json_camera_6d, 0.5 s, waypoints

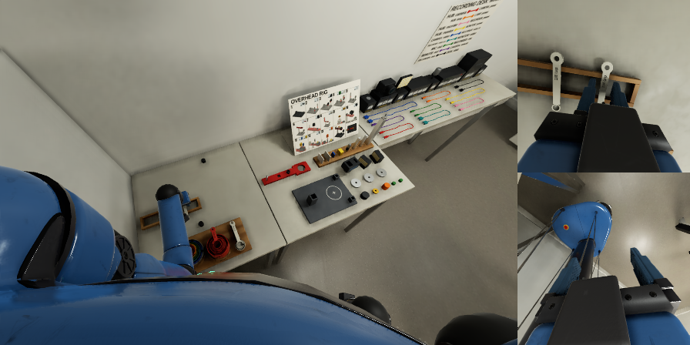R 230 419 626, 0 53 85, 98 18 -11, 94. L -346 148 958, -10 31 95, 92 -33 20, 30. Base. Head 12 58. Camera 927, 0 -53 -85
{"right": {"position": [0.230, 0.419, 0.626], "rotation": [0.208, -0.829, 0.520, 0.978, 0.176, -0.110], "gripper": 0.094}, "left": {"position": [-0.346, 0.148, 0.958], "rotation": [-0.371, -0.893, 0.256, 0.924, -0.327, 0.200], "gripper": 0.030}, "base": [0.000, 0.000, 0.000], "head": [0.209, 1.011]}

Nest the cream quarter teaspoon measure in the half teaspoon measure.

{"right": {"position": [0.230, 0.420, 0.625], "rotation": [0.208, -0.829, 0.519, 0.978, 0.176, -0.110], "gripper": 0.094}, "left": {"position": [-0.346, 0.150, 0.960], "rotation": [-0.371, -0.893, 0.253, 0.924, -0.327, 0.200], "gripper": 0.022}, "base": [0.000, 0.000, 0.000], "head": [0.209, 1.010]}
